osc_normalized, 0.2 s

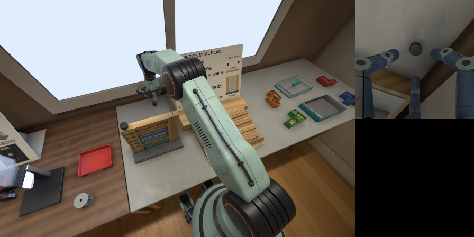R 644 53 73, 1 0 -100, 99 -11 1, 59, tips 0 -37 147, 33 19 147, -32 19 146. Base. Camera 39 179 692, 52 -25 -82, -43 -90 0

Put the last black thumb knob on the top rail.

[0.005, 0.017, -0.079, 0.000, 0.000, 0.000, 0.17, 0.000, 0.000, 0.000, 0.000, 0.000, 0.000, 0.000, 0.000, 0.000, 0.000, 0.000, 0.000]
